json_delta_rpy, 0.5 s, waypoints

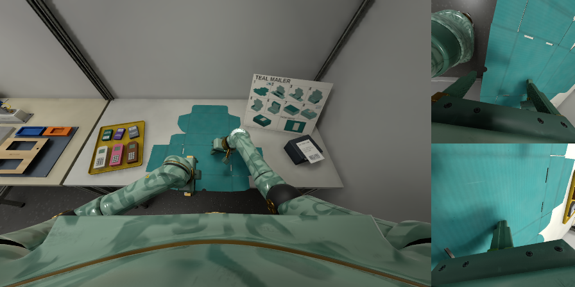R 464 13 877, 13 55 -83, -8 84 54, 0. L 300 84 973, 29 -12 -95, 96 0 29, 110. Base. Head 0 57. Camera 90 0 1547, 54 0 -84, 0 -100 0

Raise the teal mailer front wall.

{"right": {"position": {"x": -15.6, "y": 3.8, "z": -4.6}, "rotation": {"roll": 0.0, "pitch": 2.9, "yaw": 0.5}}, "left": {"position": {"x": 0.4, "y": 0.0, "z": -0.1}}, "base": {"forward": 0.2, "left": 0.1, "turn_left": 0.0}}
